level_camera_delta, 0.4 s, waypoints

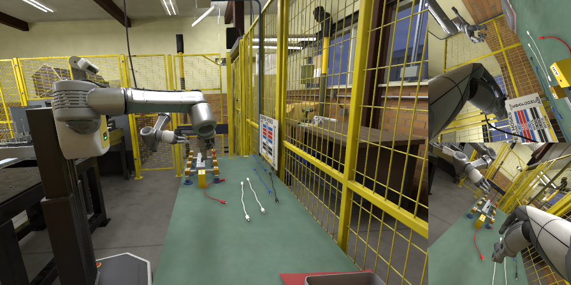R -47 241 840, 1 95 30, 5 -30 95, 12, tips 16 31 122, 18 71 124, 7 47 80, -11 43 72. L -154 258 1184, 87 25 42, -46 19 87, 4, tips 16 -31 122, 20 -54 123, 7 -48 68, -11 -47 60. Base. Camera 1369, -1 22 98, 100 4 0

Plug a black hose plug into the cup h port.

R500500500500500500499t500500500i500500500m500500500r500501499 L484596517521510483496t502480493i504518488m500500500r500501500 B500500500
